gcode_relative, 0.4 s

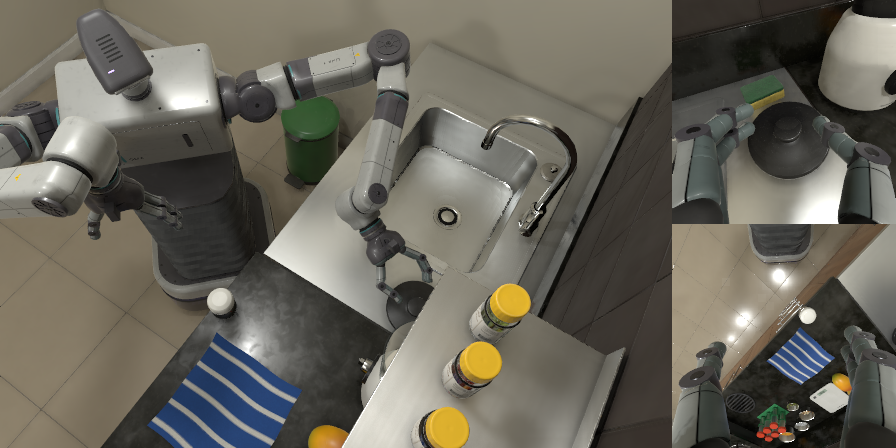R 490 1 373, 0 0 -100, 0 100 0, 126, tips 0 -75 146, 12 74 147, -12 74 147. L 617 536 101, 78 42 -47, 39 -91 -15, 65, tips 0 41 146, 12 -41 147, -12 -41 147. Camera 984 255 1192, -46 12 -88, 21 98 2

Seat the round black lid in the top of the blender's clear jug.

T1 G91 G1 X0.6 Y0.6 Z-0.2
T2 G91 G1 X24.0 Y11.8 Z-41.4 A0.0 B0.0 C0.0 S63.3
T2 M100 (thumb) 0.0 0.8 0.0
T2 M100 (index) 0.0 -0.2 0.0
T2 M100 (middle) 0.0 -0.2 0.0
